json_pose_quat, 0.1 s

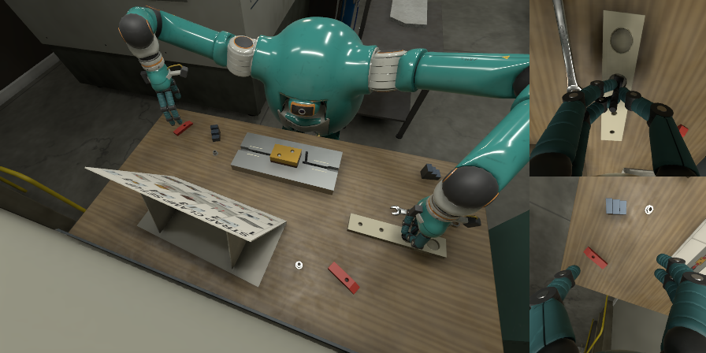R 337 -372 163, 0 0 -100, 88 47 0, 108, tips 0 -63 146, 12 61 147, -12 62 147. L 495 373 45, 0 0 -100, 100 5 0, 0, tips 0 7 145, 12 -9 147, -12 -3 145. Base. Camera 789 146 660, -48 -26 -84, -34 94 -9
{"right": {"position": [0.337, -0.372, 0.163], "rotation": [0.002, -0.516, -0.857, 0.001], "gripper": 0.108, "thumb": [0.000, -0.063, 0.146], "index": [0.012, 0.061, 0.147], "middle": [-0.012, 0.062, 0.147]}, "left": {"position": [0.495, 0.373, 0.045], "rotation": [0.001, 0.691, 0.723, 0.001], "gripper": 0.000, "thumb": [0.000, 0.007, 0.145], "index": [0.012, -0.009, 0.147], "middle": [-0.012, -0.003, 0.145]}, "base": [0.000, 0.000, 0.000]}

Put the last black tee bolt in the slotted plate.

{"right": {"index": [0.012, 0.062, 0.147]}, "left": {"position": [0.495, 0.373, 0.046], "rotation": [0.001, 0.692, 0.722, 0.001], "thumb": [0.000, 0.001, 0.142], "index": [0.012, -0.001, 0.144], "middle": [-0.012, -0.002, 0.145]}}
